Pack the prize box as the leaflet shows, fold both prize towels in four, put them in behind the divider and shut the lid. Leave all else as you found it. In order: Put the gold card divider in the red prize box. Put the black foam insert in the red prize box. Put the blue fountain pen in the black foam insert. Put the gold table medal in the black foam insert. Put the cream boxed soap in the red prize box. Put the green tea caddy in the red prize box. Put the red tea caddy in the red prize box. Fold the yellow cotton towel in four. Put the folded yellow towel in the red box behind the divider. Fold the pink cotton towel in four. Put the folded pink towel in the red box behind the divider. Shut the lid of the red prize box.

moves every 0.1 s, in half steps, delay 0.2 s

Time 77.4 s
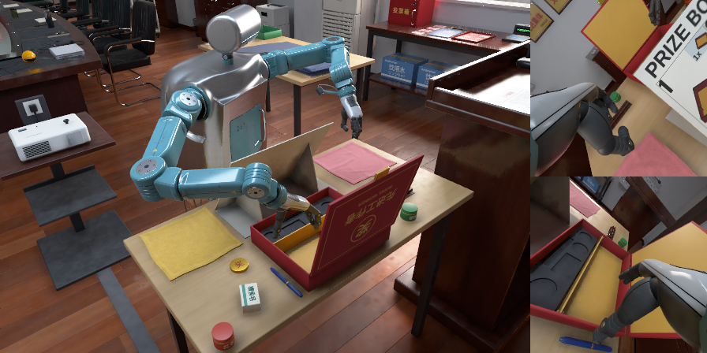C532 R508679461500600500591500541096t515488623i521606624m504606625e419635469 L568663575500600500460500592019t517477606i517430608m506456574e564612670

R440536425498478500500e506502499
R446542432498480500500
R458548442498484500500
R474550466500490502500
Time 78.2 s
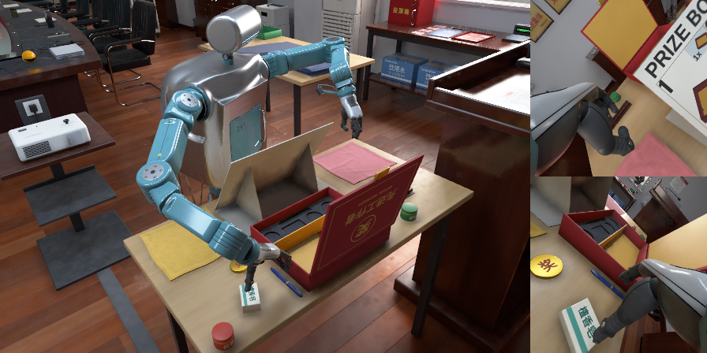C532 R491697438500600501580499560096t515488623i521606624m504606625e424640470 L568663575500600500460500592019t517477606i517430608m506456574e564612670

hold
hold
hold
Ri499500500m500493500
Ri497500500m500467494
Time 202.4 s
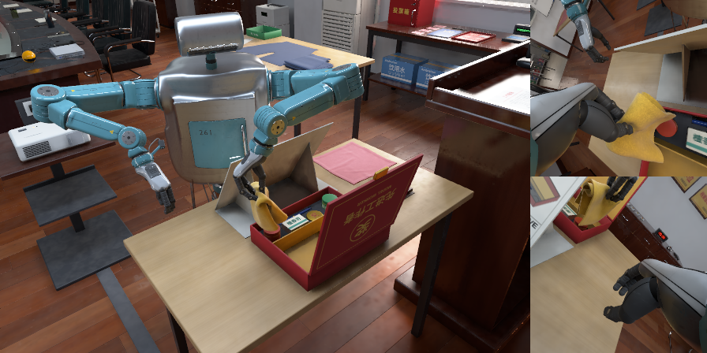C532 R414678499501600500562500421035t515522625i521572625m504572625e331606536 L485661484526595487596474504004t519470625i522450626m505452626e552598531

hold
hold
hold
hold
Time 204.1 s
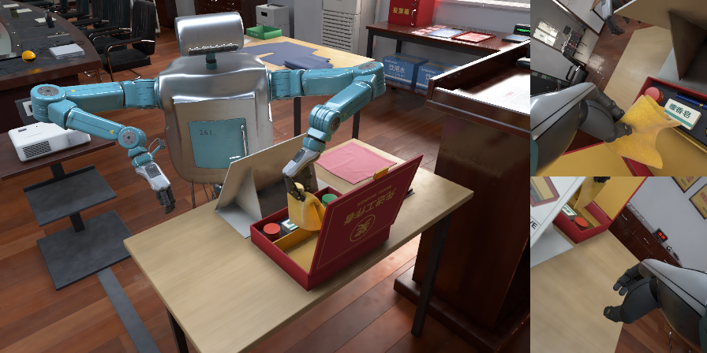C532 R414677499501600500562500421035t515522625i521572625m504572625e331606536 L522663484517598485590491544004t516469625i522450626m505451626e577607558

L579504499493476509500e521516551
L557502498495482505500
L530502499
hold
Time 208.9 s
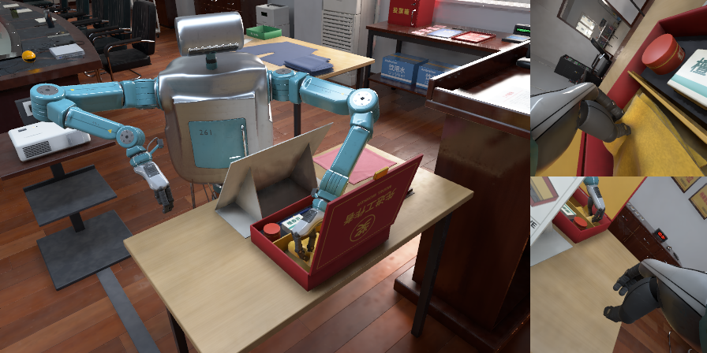C532 R411675499501600500562500421035t515522625i521572625m504572625e329606539 L518703467502597476581513557006t515468625i522448626m505447627e570624544

R440452494 Lt501517500i500479498m500480499
R444456495 L500496500t501513500m500489499
R457466495500498502500 L500476500t500508500i500496500m500497500
R469474495 L500450500t500505500e507468507
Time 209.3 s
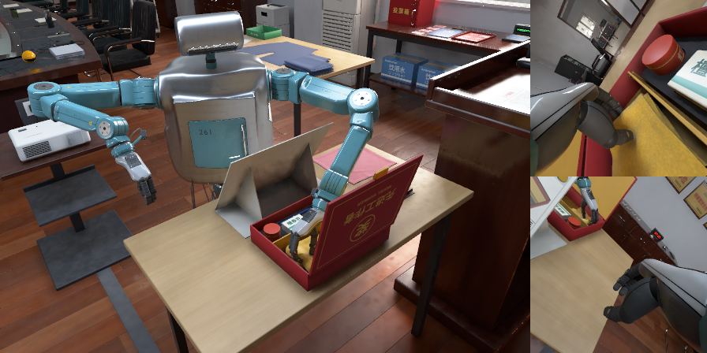C532 R399666497501600500562499421035t515522625i521572625m504572625e321608552 L518703467502597475581513557043t515482624i521424625m504424625e570624544

R483486497 L496430499t500499500e508456509
L487422498502498502500t500497500i500501500e503456504
L462426492504492501500e487454486
L436434485508486501500e475458472
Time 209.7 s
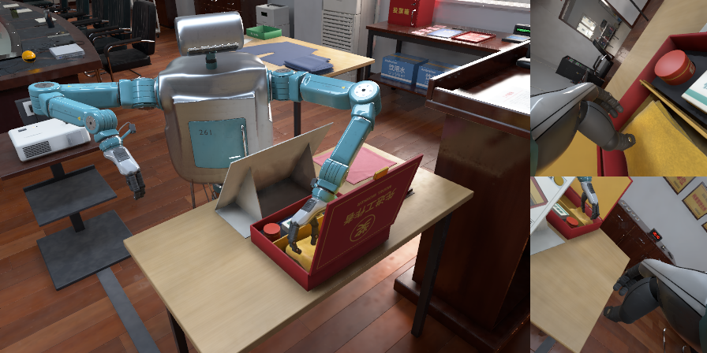C532 R395662497500600500563500422035t515522625i521572625m504572625e319609556 L517690467501597476581513558045t515484624i521424626m504424625e571616546

L415440480509484503500t500499500
L405448478511482502500
L403454478511480502500
L403454480511480502500
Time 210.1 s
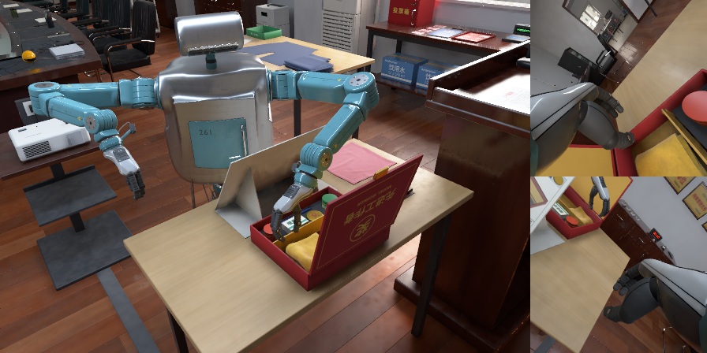C532 R395662497500600500562500422035t515522625i521572625m504572625e319609556 L501677463503598482574510567043t515482624i521425626m504424625e563608538

L405454480509480503500e429464453
L411458481509482503500e428468458
L428466484507486503500e440474470
L449476488506490501500e456486479
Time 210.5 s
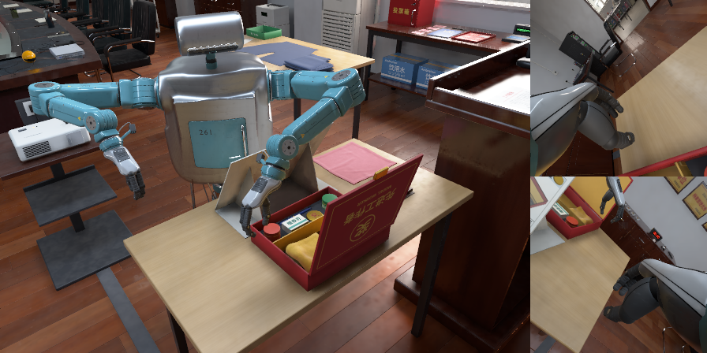C532 R395662497500600500562500422035t515522625i521572625m504572625e319609556 L481668459503599489563506577043t515482624i521425626m504424625e549601527

L475486494
L492496499
hold
L500500500
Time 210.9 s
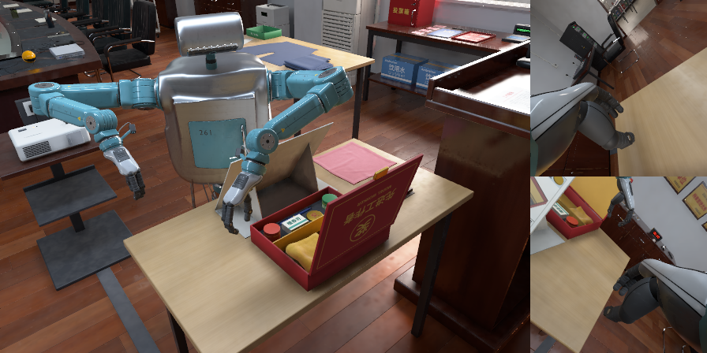C532 R395662497500600500562500422035t515522625i521572625m504572625e319609556 L474665458503600492560504580043t515482624i521425626m504424625e543599525

hold
B498501502
B492507507
B484516513
B475525520
B468531526
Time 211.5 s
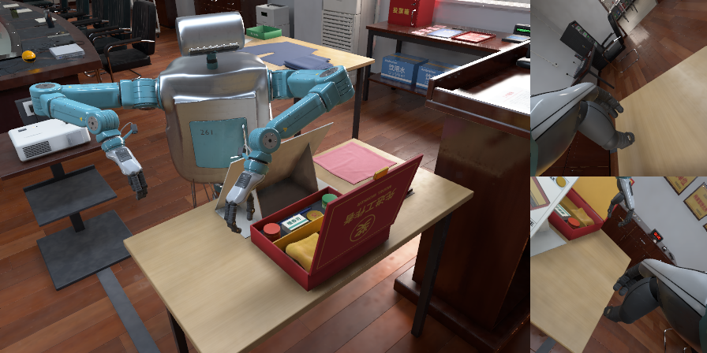C532 R400663499500600501564500423035t515522625i521572625m504572625e323609557 L480665462504600493558504581043t515482624i521425626m504424625e547599530

B462537531
B457541534
B454543536
B453544538
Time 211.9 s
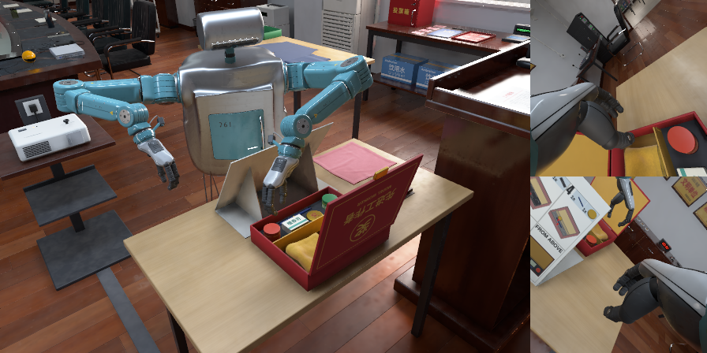C532 R424662513500600501571500429035t515522625i521572625m504572625e343609563 L507665483504600493551504586043t515482624i521425626m504424625e568599557

B453543537
B456541535
R498500500 B460537532
L498500498500498500500 B466532528
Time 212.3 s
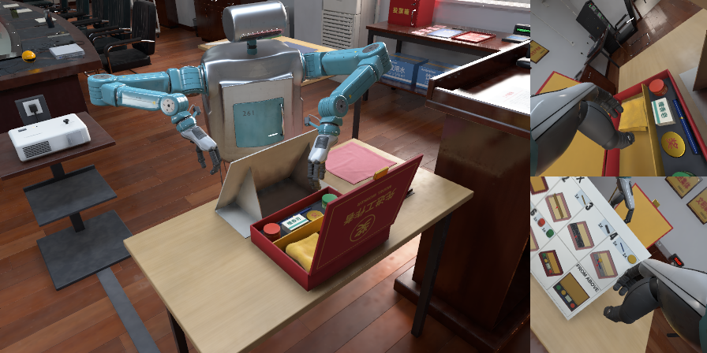C532 R453662533500600500578500438035t515522625i521572625m504572625e365609573 L538665513505600493541504591043t515482624i521425626m504424625e590599593

B473526523
L498502498500500500500 B481519516
B489511509
B496505504
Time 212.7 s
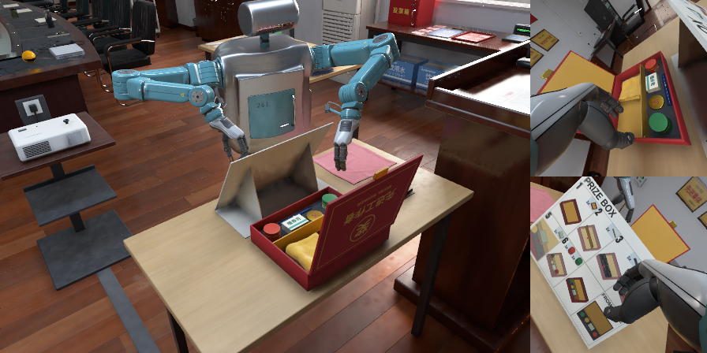C532 R469662547500600500582500443035t515522625i521572625m504572625e379609581 L556664533505600493533505594043t515482624i521425626m504424625e602599616

B496508505
B491518512
L505498503 B484529519
B479538526
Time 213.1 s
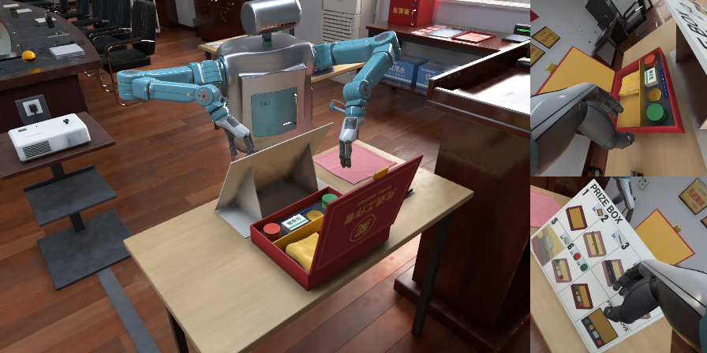C532 R474663550500600501584500445035t515522625i521572625m504572625e384610583 L561665537506600494532504595043t515482624i521425626m504424625e606599623

B474546531
L500500500 B471551534
B469554536
B468556538
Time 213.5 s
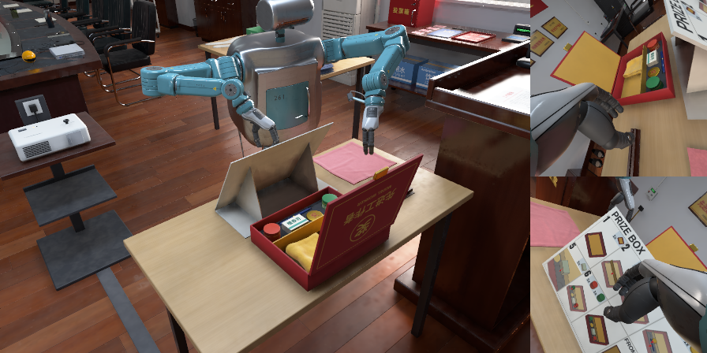C532 R499662566500600501588500453035t515522625i521572625m504572625e406609590 L587665562506600494523504597043t515482624i521425626m504424625e623599651

B468556538
B470553536
B473548533
B476542529
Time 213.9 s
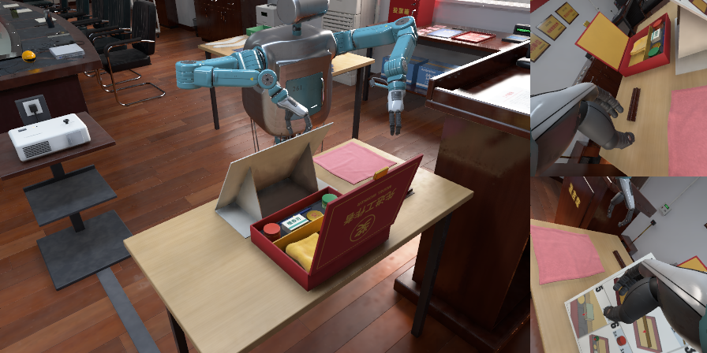C532 R528662591500600500593500464035t515522625i521572625m504572625e433609604 L616665596506600494511505599043t515482624i521425626m504424625e642599688

B481534523
B486525517
B492514510
hold
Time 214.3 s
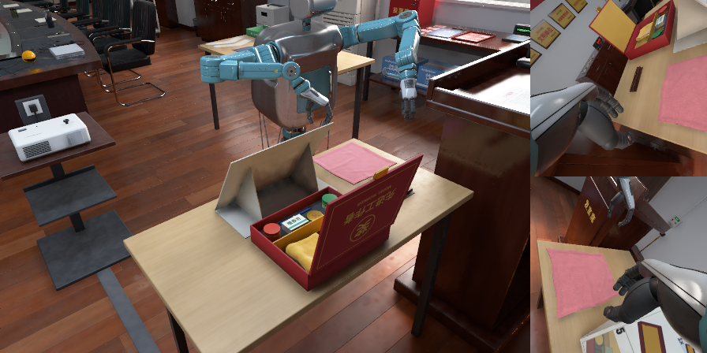C532 R545662608500600500596500470035t515522625i521572625m504572625e449609614 L632665620507600495504505600043t515482624i521425626m504424625e651599714

hold
hold
hold
hold
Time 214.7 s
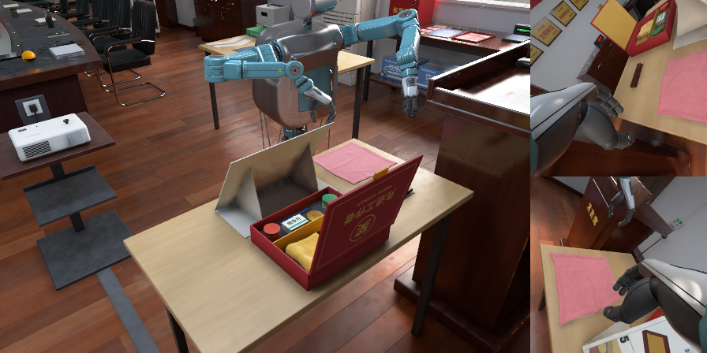C532 R545662608500600500596500471035t515522625i521572625m504572625e450609614 L633665621507600495504505600043t515482624i521425626m504424625e652599715

hold
hold
R512512488500508500500t500502500i500497500m500497500 L490520490500498502500t500497500i500504500m500504500
R524526474500518500500t500507499m500498500 L480542479503494504500t500496500i500505500m500505500
R535544457500528500500t500502500i500499500 L468564467503490504500t500496500i500505500m500505500
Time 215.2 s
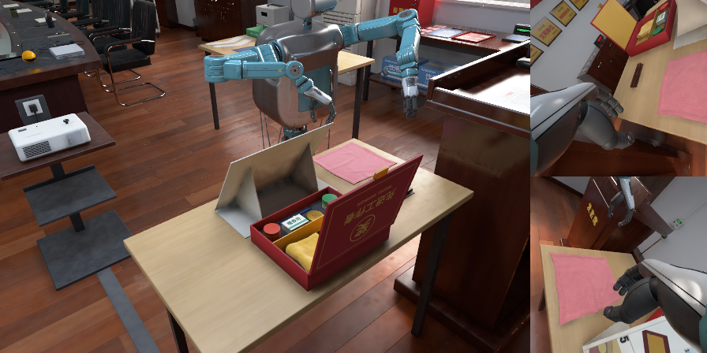C532 R546662608500600500596500470035t515522625i521572625m504572625e451609614 L633665621507600495503505600043t515482624i521425626m504425625e651600714

R542552448500532500500t500506499i500497500m500498500 L463574460503488504500t500496500i500503500
R547556443500536500500t500498500i500500501m500499500 L458582457503488506500t500498500i500502500e463546437
R549558443500538498500 L458584455503488506500t501489498i500508498m500504499e457550438
R549558443498538498500i500501500 L460584458503488504500t500501500i500501500m500501500e456556445
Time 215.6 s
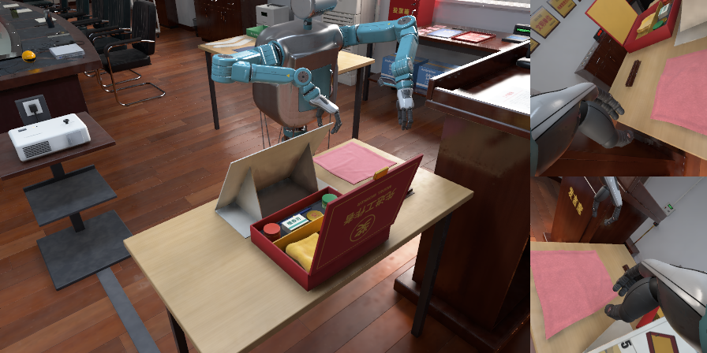C532 R554672599499600501588501452026t516527624i521568625m504569625e463608607 L626679614504600498496502600032t515478624i521430626m504430625e645608703

R549558443498536500500 L465580463501490504500t499501500i500498500e460560454
R549558443498538500500 L476568476501494504500t499503501e471558471
R551558442498538498500 L488552490m500499500e486552490
R549558445498536498500 L497528496e496532499
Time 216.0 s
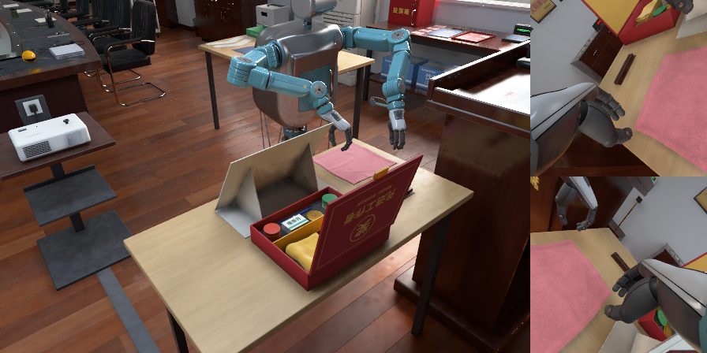C532 R564684587499600501572501430030t515524624i521569625m504569625e479612602 L618696606500600500488500599029t515476624i521432625m504432625e637620693

R542558452498532498500
R529554467500522498500 L500500500
R513544483500510500500
R503524493498504500500
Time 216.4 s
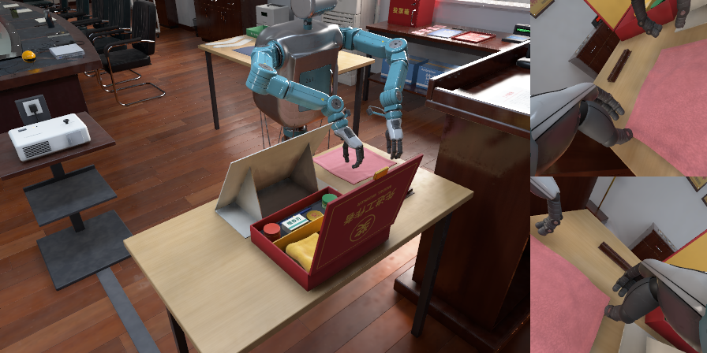C532 R573696577500600501553500415030t515524624i521569625m504569625e494619600 L617701605500600500488500599030t515476624i521431625m504431625e637624693

R502508498
hold
hold
hold
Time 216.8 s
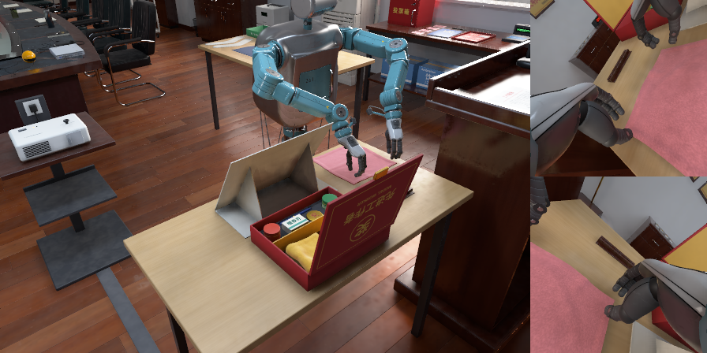C532 R575701575500600500550500413030t515524624i521569625m504569625e496621600 L617701605500600500488500599030t515476624i521431625m504431625e637624693

R496520501e502504500 L498518498
R494536499500502500500e506514501 L497536494
R496540499e506520501 L497542494
R498532498e506518501 L500532498
R500520500 L498520502
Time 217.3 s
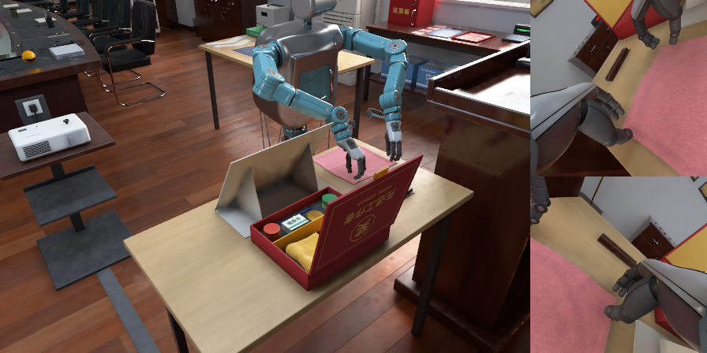C532 R574705575500600500549500413030t515524624i521569625m504569625e497623600 L617706605500600501488499599030t515476624i521431625m504431625e635628692

R500506500 L500506500
R500502500
hold
Rm500501500
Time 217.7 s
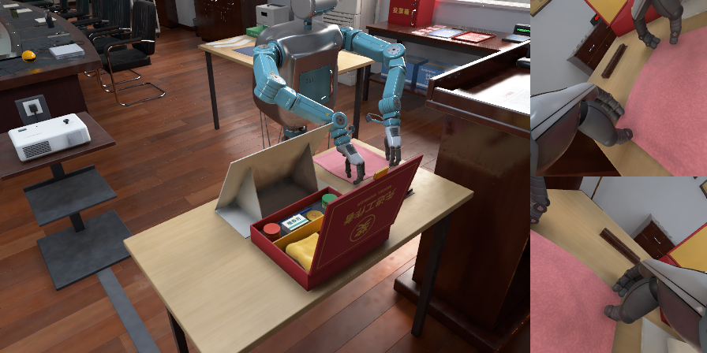C532 R574709575500600500549500413030t515524624i521569625m504569625e497625601 L616709605500600500488500599030t515475624i521431625m504431625e634630692

R500502500t500504500i500495500m500496500 L500504500t500495500i500504500m500505500
R500504500
Rt500504500i500495500 Lt500495500i500504500m500505500
R500506500t500504500i500495500m500496500 L500506500t500495500i500504500m500505500
Rt500504500i500495500m500496500 Li500504500m500505500
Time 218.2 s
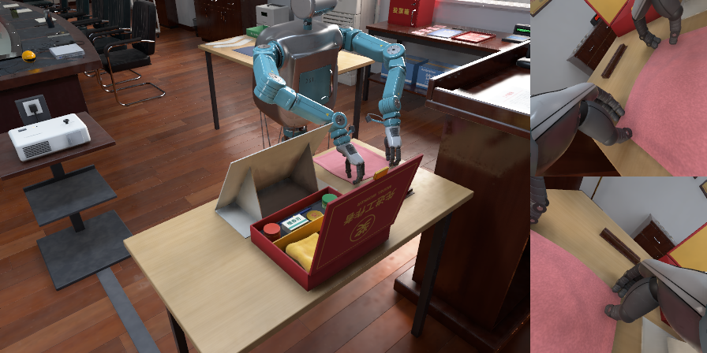C532 R574709575500600500549500413024t515527624i521565625m504565625e497625601 L616709605500600500488500599023t515472624i521433625m504435625e634630692

Rt500504500i500495500m500496501 Lt500496500i500504500m500505500
Rt500504500i500494500m500496501 Lt500495500i500505500m500505500
Rt500505500i500494500m500496500 Lt500495500i500505500m500505500
Rt500505500i500494500m500495500 Lt500494500i500505500m500506500
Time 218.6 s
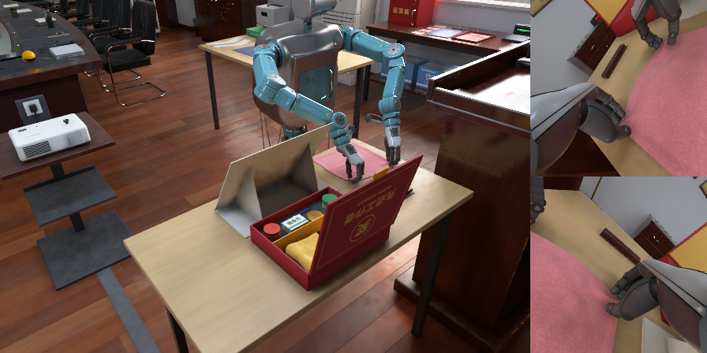C532 R574709575500600500549500413015t515530624i521560626m504561625e498625601 L616709605500600500488500599014t515469625i521437625m504441626e634630692

Rt500505500i500493500m500495500 Lt500494500i500506500m500506500
Rt500506500i500493499m500495500 Lt500494500i500506500m500506500
Rt500507500i500492498m500495500 Lt500493499i500506499m500507499
Rt501503499i500493498m500495500 Lt500496499i500507499
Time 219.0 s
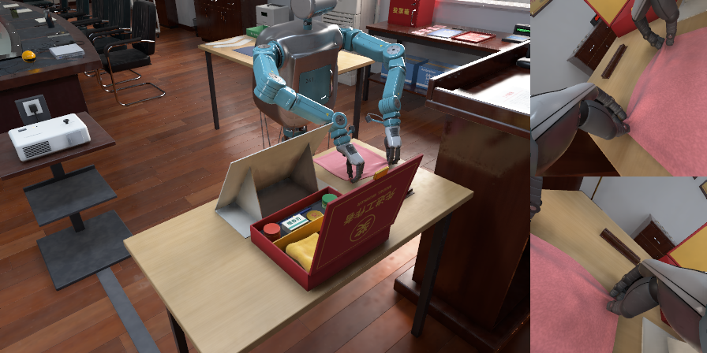C532 R574709575500600500549500413007t515533625i521554627m504555625e498625601 L616709605500600500488500599004t515464625i521443626m504447626e634630691

Rm500495500 Li500506499m500504498
Rt501506498i499497499m500498499 Li500506499
Rt502520494i498489496m500496497 Lt500494498i500504499
Rt504534487i497481491m501492495 Lt502481494i499510496m501508497
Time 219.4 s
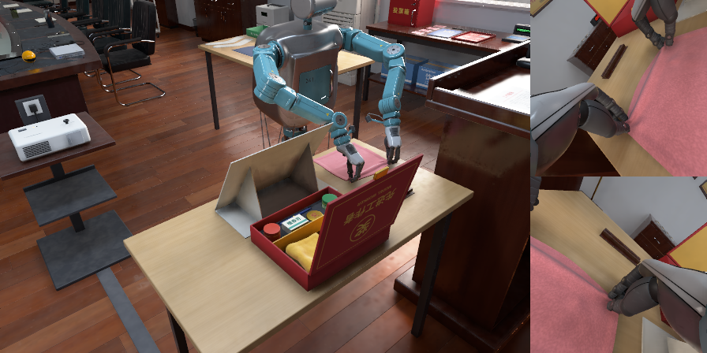C532 R574709575500600500549500413002t514533625i522550626m504550626e498625600 L616709605500600500488500599001t515464626i521448626m503449627e634630691

Rt506542479i497475486m501488493 Lt504468486i498518491m502512494
Lt505459478i497524486m502515491
Lt505460479m501515491
hold
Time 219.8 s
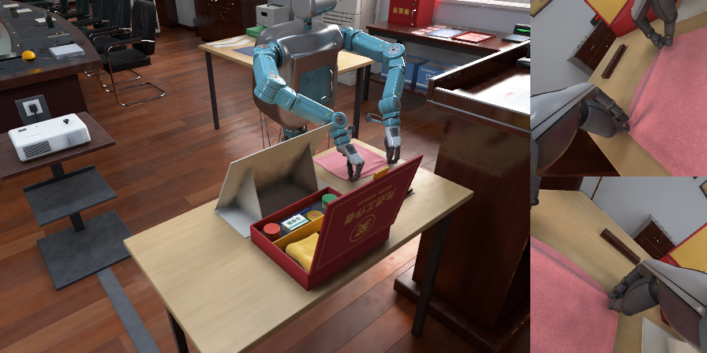C532 R574709576500600500549500413000t515536625i522551626m505551625e498625601 L616709605500600500488500599000t515463625i521449626m506450627e634630691

hold
hold
R490488512495500497500 L493488516494500499500
R480468528489500494500 L483468531487500498500
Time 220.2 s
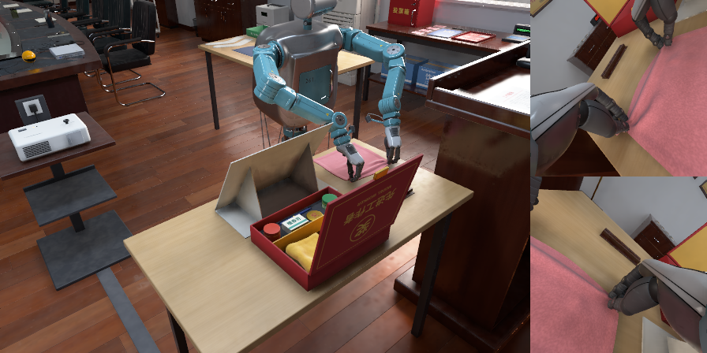C532 R574709576500600500549500413000t515537625i521551626m505551625e498625601 L616709605500600500488500599000t515461625i521448625m503450626e634630691

R473448541484500491500 L475450541481500497500t505461479i497525487
R469440546482500491500 L469442546479500498500
R468440548482500491500e452480502 L467440546479502498500
R468442548482500489500e460484505 L470442548479502498500m503515491
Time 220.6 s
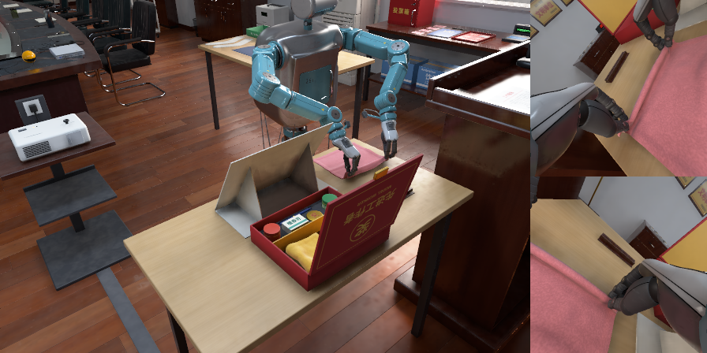C532 R570701582505599491549490414000t515537625i521551626m505552626e488623600 L612701611502599490488510599000t515461625i522448626m503450626e643626699

R464450553480500489500e460494505 L466450552477500498500
R461464555478500490500e470506505 L463464557477500498500
R461494557478500490500e482524503 L461494555475500498500
R463522557478500488500e496542503 L461522555475500498500
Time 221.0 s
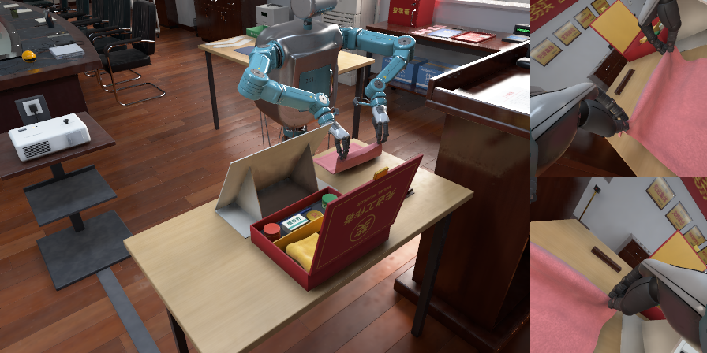C532 R563689592513596477548473416000t515537625i521551626m505552626e480621601 L605690621503596473489527596000t515461625i522448626m503451626e650627708

R464542553480500489500e503560506 L464542553477500498500
R468550550482500489500e500578512 L468550550479500498500
R470554548482500489500e493590519 L470556548479500496500
R469552546482500491500e488588526 L471554546479500496500
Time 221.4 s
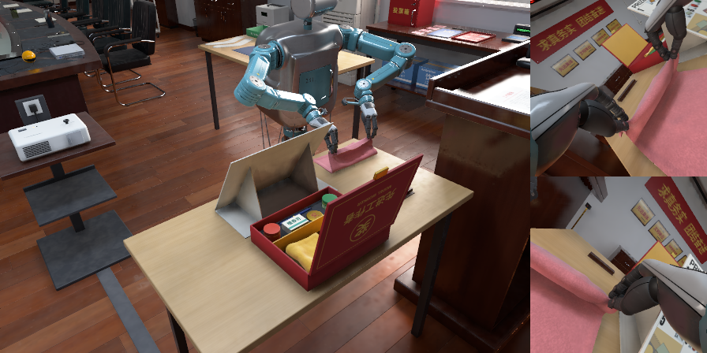C532 R555693603521590462545457422000t515538625i521551626m505552626e479633603 L598694632505590457489543590000t515460625i522448626m503451626e651641715

R472546539484500493500t505537480e487576529 L472548539483500497500
R479536530486500492500e488558526 L477538530486500498500
R489522516e493534516 L487522517
R495508507
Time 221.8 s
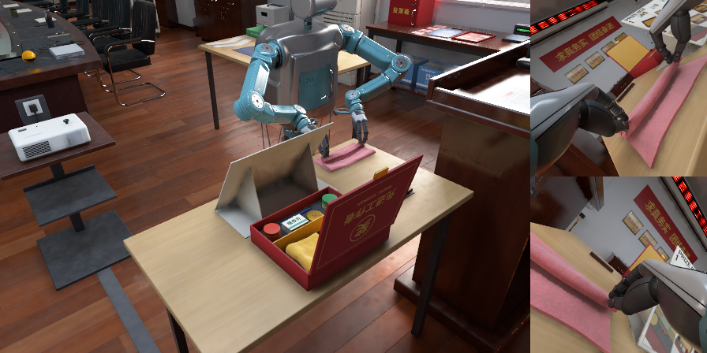C532 R550703611527583452541445427000t515538624i521551626m505552626e477649608 L592703640507583445490555583000t515460625i522448626m503451626e647654719

R500502500 L500502500
L500500500
R500500500
hold
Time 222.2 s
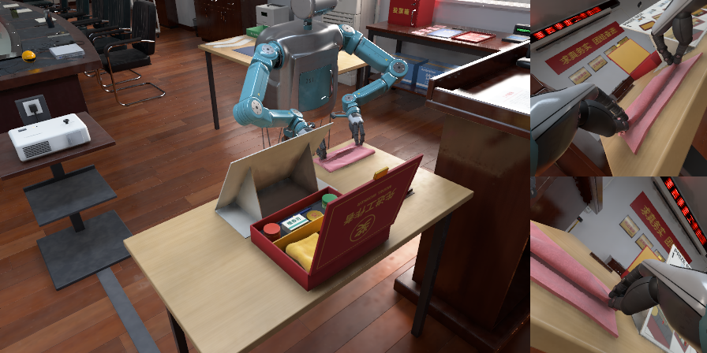C532 R549705612528582450540443429000t515539624i521551626m505552626e476650609 L591705642507582443491557582000t515460625i522448626m503451626e647655720

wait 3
Rt505534483i497477488m499489493 Lt505465482i497523488m503512493
Rt502517492i499493496m499500497 Lt502483492i498508495m501500497
Rt501493499i500513500m500513499 Lt501508499i499489500m501485500
Rt500483500i499518500m501519500 Lt500519500i500482499m503478499
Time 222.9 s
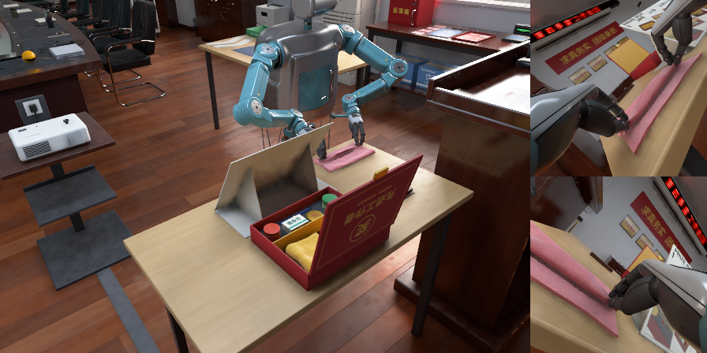C532 R549705613528582450541443429000t515539624i522552626m503552625e476650609 L591705641507582443491557582000t515460624i521447626m501450626e647655720

Rt501479501i499520499m501518501 Lt501522501i500481500m502480500
Rt500487501i500512500m500510501 Lt500514501i500488500m502489500
Ri500504500 Lt500504500i500497500m500497500
Rt500500501m499500500
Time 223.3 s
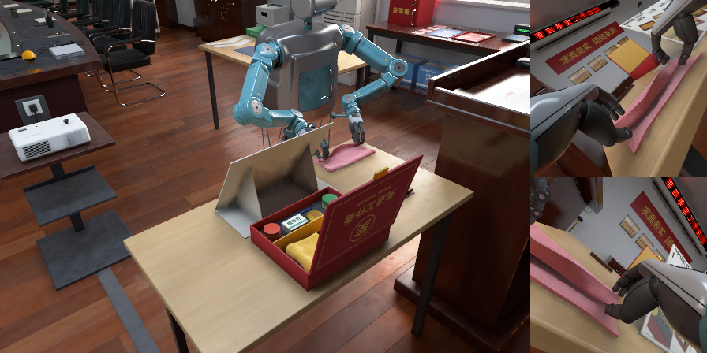C532 R549705613528582450541443429035t515522624i521572625m504572625e476650609 L591705641507582443491557582035t515478624i521427625m504427625e647655720

Rt500501500i500499500m500499500 Lt500501500m500501500
Lm500501500
R497496505 L499498506
R492490514e485508509 L499490516
R486482523e476514514 L497480527
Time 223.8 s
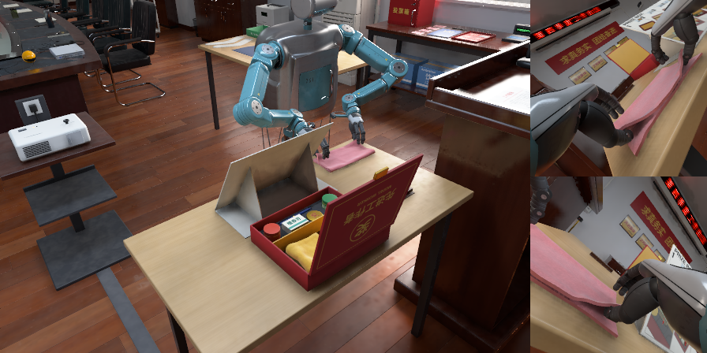C532 R549705613528582450541443429035t515522624i521572626m504572625e476650609 L591705642507582443491557582035t515478624i521428625m504428625e647655720

R483474529e472516517 L496472533
R483470531e474516517 L496468533
R485468529e476516516 L498464533
R488476522e484514513 L499470527
